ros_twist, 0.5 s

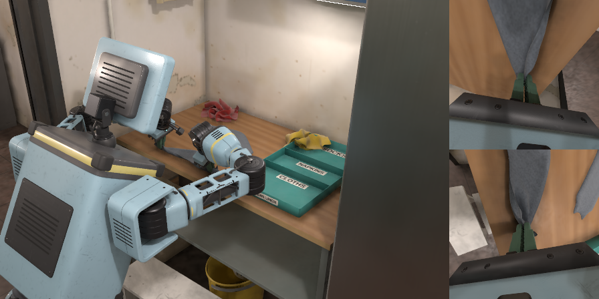R 584 -16 30, 39 17 -91, 92 -1 39, 3. L 597 274 30, 19 33 -93, -98 0 -20, 5. Base. Camera -620 -1073 969, 68 56 -47, 63 -77 0

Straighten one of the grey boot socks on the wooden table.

right_twist: {linear: {x: -0.002, y: 0.002, z: 0.001}, angular: {x: 0.00, y: 0.00, z: 0.00}}
right_gripper: {position: 0.014}
left_twist: {linear: {x: -0.002, y: -0.001, z: 0.000}, angular: {x: 0.00, y: 0.00, z: 0.00}}
left_gripper: {position: 0.009}
cmd_vel: {linear: {x: 0.000, y: 0.000}, angular: {z: 0.000}}
